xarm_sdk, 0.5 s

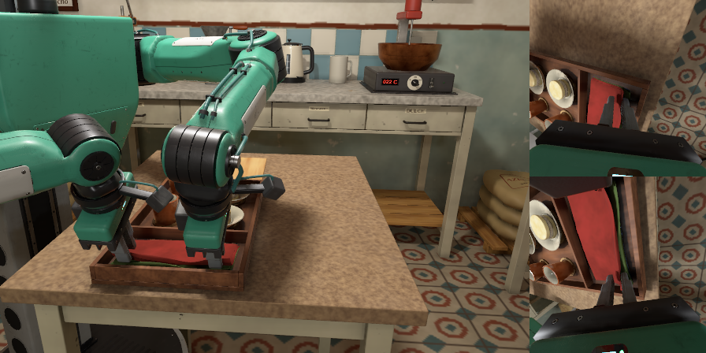R 398 -165 41, -17 38 -91, 34 -84 -42, 14. L 532 -108 38, -17 39 -91, 34 -84 -42, 14. Base. Camera 855 -581 373, -43 84 -34, 89 46 1
right.set_servo_cartesian([397.5, -165.0, 41.3, -155.1, 0.7, 22.4])
right.set_gripper_position(109)
left.set_servo_cartesian([531.8, -108.1, 37.7, -155.1, 0.5, 22.5])
left.set_gripper_position(108)
base.move(0.0, 0.0, 0.0)

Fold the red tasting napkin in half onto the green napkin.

right.set_servo_cartesian([399.8, -169.2, 51.5, -155.1, 0.7, 22.4])
left.set_servo_cartesian([533.9, -112.5, 49.1, -155.1, 0.5, 22.5])
